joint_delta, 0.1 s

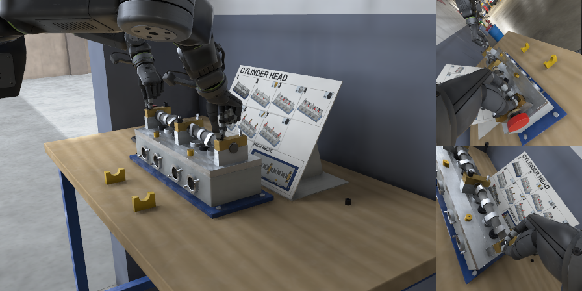R joints 96 62 -116 118 58 -40 42, 492 -197 173, -2 -1 -100, 87 50 -2, 1, tips 12 30 104, 13 51 106, 6 37 55, -8 34 50, -18 33 45. L joints 89 55 -107 93 125 -55 -71, 493 205 173, 0 1 -100, 4 100 1, 1, tips 13 -30 103, 13 -51 105, 5 -37 55, -8 -33 49, -18 -33 44. Torso joints 831. Base. Camera 2 -1007 442, 49 82 -30, 85 -52 -3

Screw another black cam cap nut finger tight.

R431452560548311261917499t502513495i503483493m500500498r501500499l500501499 L474442525412538370316499t500491497i503518493m500500499r500500499l500500500 T507 B500500500
